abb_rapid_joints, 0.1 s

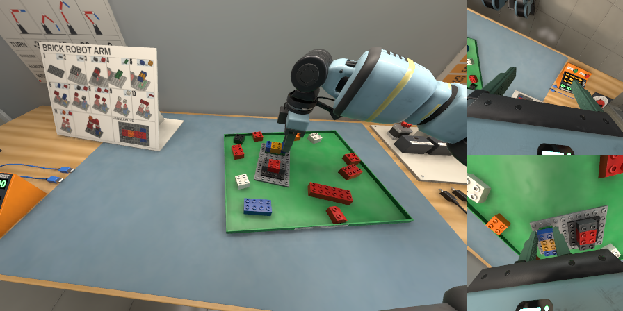R joints 131 37 -87 88 93 -95 -18, 589 -204 47, 1 0 -100, -94 35 -1, 31. L joints 50 136 21 109 -35 101 -151, 332 350 320, 0 0 -100, 0 100 0, 110. Torso joints 242. Base. Head -5 45. Camera 243 -7 362, 70 -6 -71, -9 -100 0
T_ROB_R: MoveAbsJ [131.3,36.7,-86.8,88.4,93.0,-95.3,-17.6], vmax, fine, tool0;
T_ROB_R: g_MoveTo 30.5;
T_ROB_L: MoveAbsJ [49.8,135.9,20.7,109.1,-34.5,101.2,-151.5], vmax, fine, tool0;
T_ROB_L: g_MoveTo 110.0;
Set_torso [242.3];
Set_base [0.0,0.0,0.0];
Set_head [-5.2,45.2];

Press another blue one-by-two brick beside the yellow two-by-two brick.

T_ROB_R: MoveAbsJ [130.2,36.5,-87.4,88.2,92.4,-94.5,-17.8], vmax, fine, tool0;
T_ROB_R: g_MoveTo 0.4;
T_ROB_L: MoveAbsJ [49.3,136.1,20.8,108.8,-34.5,101.1,-151.6], vmax, fine, tool0;
Set_base [0.0,0.1,0.0];
